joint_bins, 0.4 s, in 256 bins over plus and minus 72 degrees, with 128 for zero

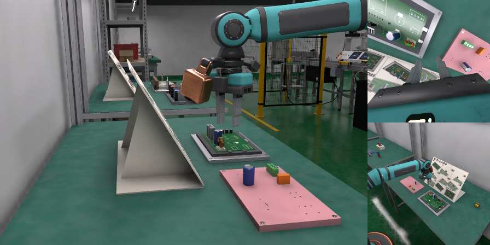R joints 10 11 86 0 83 -41, 762 -123 119, 0 0 -100, -52 86 -1, 37. Camera 1104 712 321, -25 -94 -22, -96 26 -1

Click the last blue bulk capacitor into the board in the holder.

115 129 130 127 125 93 85
